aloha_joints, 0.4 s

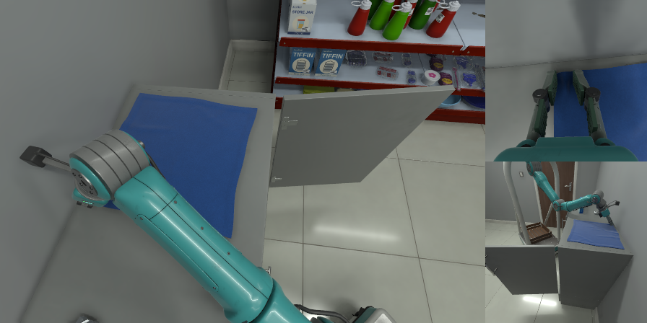R joints -11 45 70 19 -79 152, 1118 243 921, 49 43 -76, 66 -75 0, 26. Camera 779 86 1369, 39 -26 -88, -61 -79 -4
[-0.200, 0.778, 1.226, 0.337, -1.378, 2.656, 0.27]

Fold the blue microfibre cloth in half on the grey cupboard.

[-0.192, 0.785, 1.204, 0.338, -1.367, 2.648, 0.14]
